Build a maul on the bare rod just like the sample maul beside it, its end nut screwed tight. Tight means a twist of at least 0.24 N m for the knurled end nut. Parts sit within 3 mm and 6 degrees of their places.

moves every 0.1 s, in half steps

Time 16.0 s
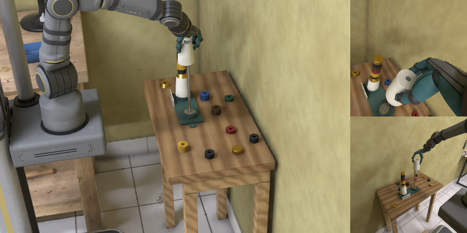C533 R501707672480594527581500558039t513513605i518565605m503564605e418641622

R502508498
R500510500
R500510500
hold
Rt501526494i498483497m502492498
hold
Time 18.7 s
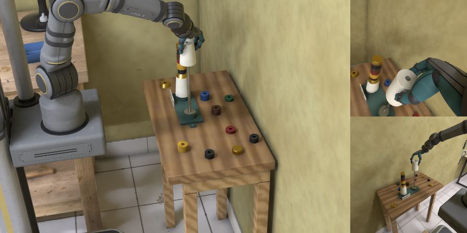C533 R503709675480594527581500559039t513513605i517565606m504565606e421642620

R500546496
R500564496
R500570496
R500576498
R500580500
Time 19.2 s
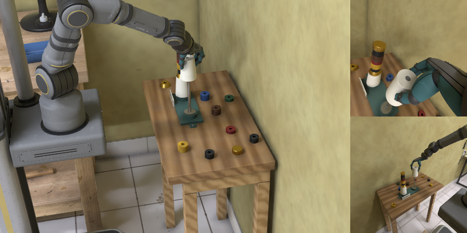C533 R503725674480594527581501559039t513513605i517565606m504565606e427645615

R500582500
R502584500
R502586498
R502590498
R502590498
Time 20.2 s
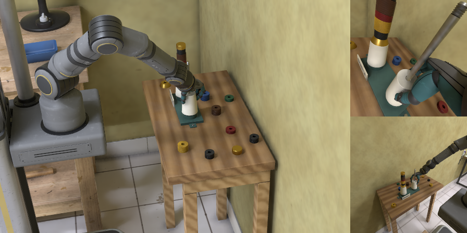C533 R503757674480594527581501559039t513512605i517565606m504564605e447661606

hold
Rt501526494i500483496m500492498
hold
hold
hold
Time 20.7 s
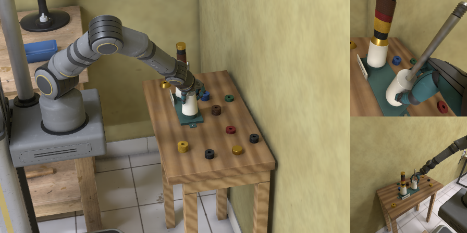C533 R503757674480594527581501558039t512513605i518564606m504564606e447661606

hold
R500500500
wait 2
Rt501513498i499491499m500496499
Rt501500500i500499500m500499500
Rt500499500i500501500m500501500
Rt500499500i500502500m500502500
Rt500499500i500502500m500503500
Rt500498500i500503500m500503500
Rt500492500i500508500m500508500
Rt500489500i500511500m500511500
Rt500491500
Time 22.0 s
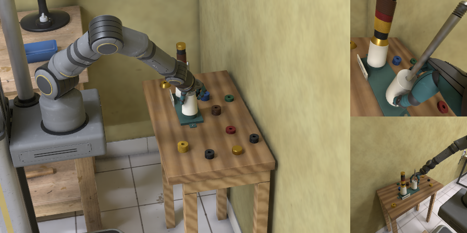C533 R503757674480594527581501559057t512504605i518574606m504573606e447661606

Rt500496500
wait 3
Rt501500500
hold
hold
R506488492
R515474487500502500500
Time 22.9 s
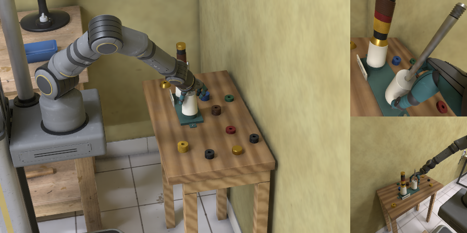C533 R504756674480594527581501558066t513500605i518578606m504578606e447661606

R529452486
R541436490500504498500
R550418505500506498500
R555406519502508498500
R556398535502508498500
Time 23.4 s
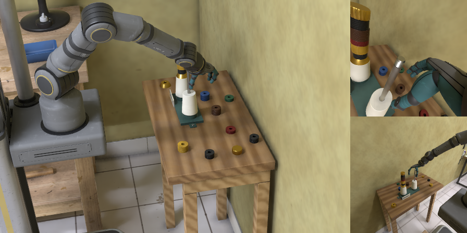C533 R514739674482594528584499555066t513500605i518578606m504578606e442655612

R556398545502510498500
R553402555500512498500
R548406565500514498500
R542410574502514496500
R531414584502516496500
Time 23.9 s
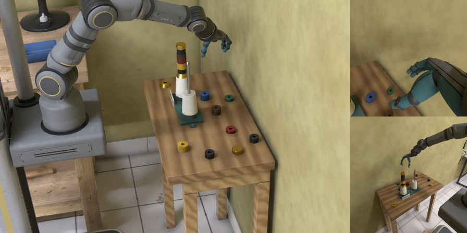C533 R525717689487594530589498546066t513500605i518578606m504578606e441651625

R513426593502516496500
R490444602500518496500
R460478598500520494500
R437508591502520494500
R420536576502522494500
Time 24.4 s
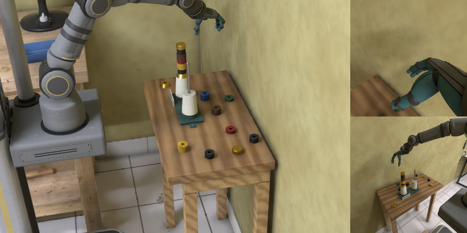C533 R519710710494594532594494533066t513500605i518578606m504578606e436648639

R414554561500522494500
R415564547500524494500
R418568539500524496500
R422570534502524496500
R428574530500524496500
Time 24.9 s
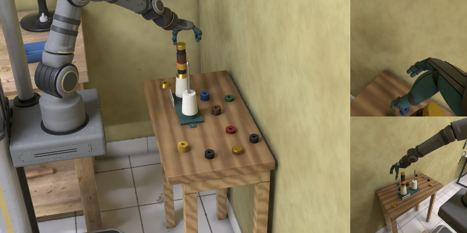C533 R500726721504594533598491515066t513500605i518578606m504578606e422646652

R430578526500524494500
R429584524498526494500e402544601
R427588524500530492500e392564602
R431596520500534492500
R441600519501534490500
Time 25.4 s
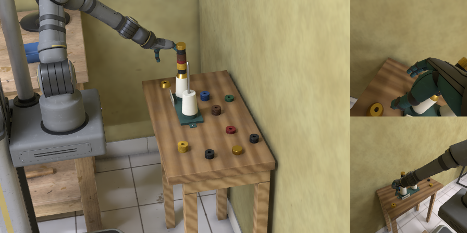C533 R484747726516594530599486492066t513500605i518578606m504578606e401657674

R457598516498532492500
R473588513498526494500
R487574509498522496500
R496554506498516498500
R500530502
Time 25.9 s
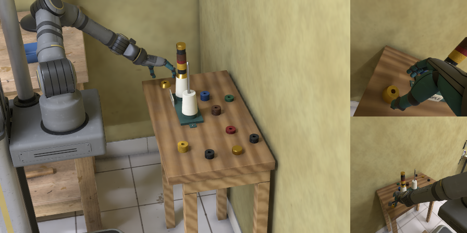C533 R479764728525594525595481475066t513500605i518578606m504578606e392675687

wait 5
R502498498
hold
hold
R502498500
Ri499501500m500497499
Rt500497500i498505500m500482494
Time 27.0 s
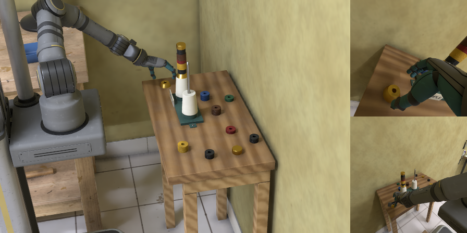C533 R479764728525594525595481475066t513500605i518579606m504577605e393675687

Rt500493499i497508499m500467481
Rt500491499i496509498m501465466
Rt500492498m502476464
Rt500495499
hold
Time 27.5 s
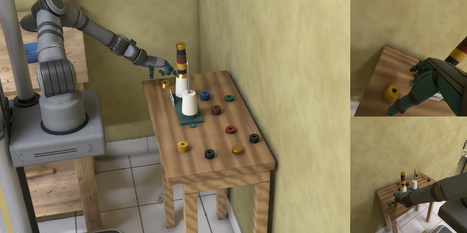C533 R479764728525594525595482475061t513489603i513589604m505537565e393675687

Rm500499496
Rt500502501i499494502
Rt500505501i500491501
Ri500492501
Rt500505501i500495500
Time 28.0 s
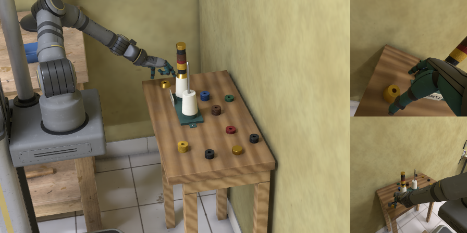C533 R479764728525594525595481475053t513493604i513580605m505537562e393675687

Rt500504501i500496500
Ri500495500
Rt500503500i500495500
Ri500495500
Ri500495500
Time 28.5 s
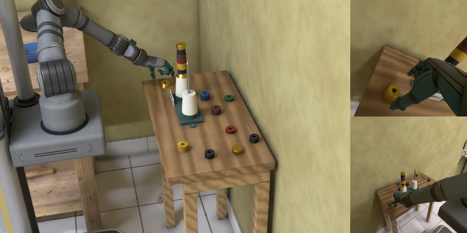C533 R479764728525594525595481475044t513498605i513573605m505537562e393675687

Rt500502499i500495500
Rt500504500i500495500
Rt500505500i500495500
Rt500505500i500495500
Rt500504500i500495500
